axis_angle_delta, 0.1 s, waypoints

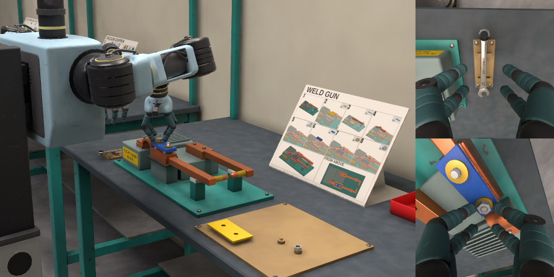R 446 148 130, 11 14 -98, -77 64 0, 21, tips 18 -19 131, 19 19 131, -19 18 131, -19 -19 131. L 449 425 130, 3 3 -100, 11 99 3, 49, tips 19 33 131, 19 -32 131, -19 -32 131, -19 33 131. Base. Camera -524 -1290 611, 60 75 -27, 78 -63 1

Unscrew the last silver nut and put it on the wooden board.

right position: 0.5 -0.7 0.0; rotation: 0.00 0.00 -1.00 32.3; gripper: 1.4; thumb: 0.0 0.2 0.0; index: 0.0 -0.3 0.0; middle: 0.0 -0.3 0.0; ring: 0.0 0.2 0.0
left position: 0.0 0.0 0.0; gripper: 4.9; thumb: 0.0 0.0 0.0; index: 0.0 0.0 0.0; middle: 0.0 0.0 0.0; ring: 0.0 0.0 0.0
base: 0.1 0.0 0.0
